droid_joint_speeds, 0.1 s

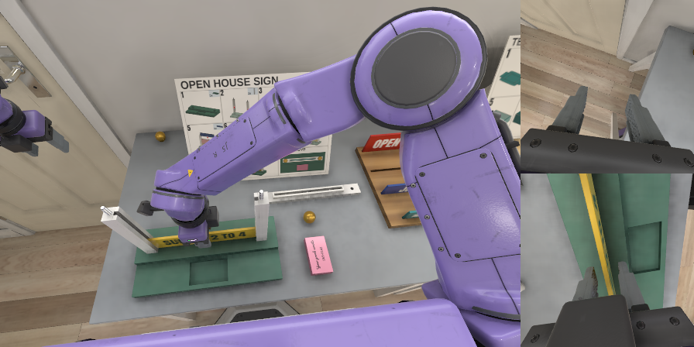R joints 127 -12 58 103 112 58 -16, 324 104 841, 0 0 -100, -100 -1 0, 32. L joints 150 64 22 97 -61 -76 -129, 545 467 943, 28 15 -95, 17 -98 -11, 54. Torso joints 680. Base. Head -6 56. Camera 121 -7 1384, 56 -6 -83, -10 -99 0

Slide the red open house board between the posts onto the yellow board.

[0.02, 0.03, 0.02, 0.00, 0.01, 0.04, -0.03, 0.66, -0.01, -0.01, 0.00, -0.01, 0.00, 0.00, 0.00, 0.42, 0.000, 0.000, 0.000, 0.00, 0.00, 0.00]
